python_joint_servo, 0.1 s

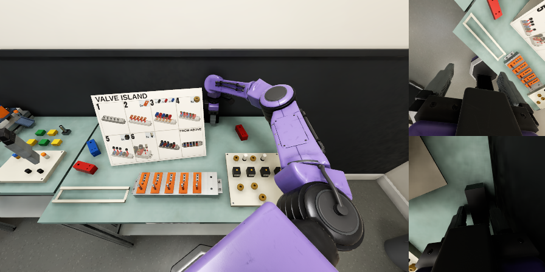R joints 99 44 54 52 -41 -85 -26, 618 -445 22, 0 0 -100, 80 -60 0, 49. L joints 162 4 7 90 19 -87 32, 514 225 295, 0 0 -100, 0 -100 0, 94. Torso joints 713. Base. Head -34 49. Camera 115 -44 606, 55 -37 -75, -56 -83 0
right.servo_j([1.729, 0.759, 0.935, 0.904, -0.711, -1.476, -0.461])
right.gripper.move(0.049)
left.servo_j([2.827, 0.067, 0.118, 1.565, 0.337, -1.512, 0.564])
left.gripper.move(0.094)
torso.move(0.713)
base.move(0.000, 0.000, 0.000)
head.move(-0.600, 0.849)

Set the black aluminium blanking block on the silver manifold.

right.servo_j([1.725, 0.758, 0.934, 0.902, -0.713, -1.470, -0.464])
head.move(-0.597, 0.847)
